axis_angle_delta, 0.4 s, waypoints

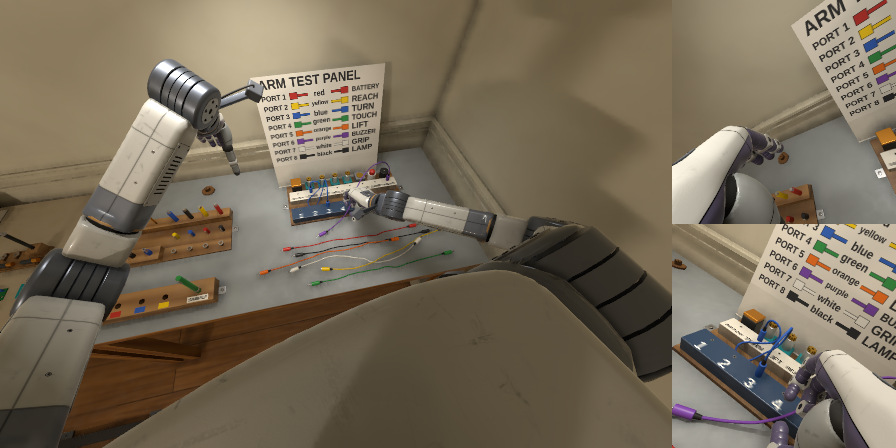R 513 -293 83, 21 23 -95, 98 -5 20, 12, tips 18 28 107, 18 66 108, 6 43 74, -10 40 66, -21 39 60. L 625 -13 356, 0 0 -100, -100 0 0, 96, tips 15 12 123, 21 -106 124, 4 -106 125, -13 -107 122, -28 -104 102. Base. Camera 111 -32 741, 48 -25 -84, -46 -89 0

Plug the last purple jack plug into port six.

right position: 0.2 5.0 -3.3; rotation: 0.83 0.53 0.16 20.6; gripper: 1.2; thumb: 0.0 0.0 0.0; index: 0.0 0.0 0.0; middle: -0.1 0.0 0.0; ring: 0.0 0.0 0.0; little: 0.1 0.0 -0.1
left position: 0.0 0.0 0.0
base: 0.0 0.0 0.0
